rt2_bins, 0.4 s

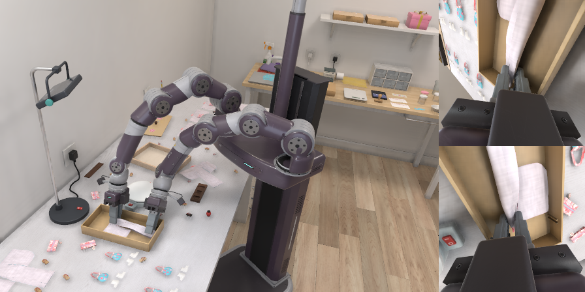R 549 -217 25, 23 17 -96, 83 48 28, 15. L 469 -90 25, 54 40 -75, -60 -44 -67, 14. Base. Camera 934 793 986, -57 -65 -51, -78 62 7

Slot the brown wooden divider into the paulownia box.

0 126 125 130 128 127 128 212 125 126 132 128 128 128 216 128 128 128
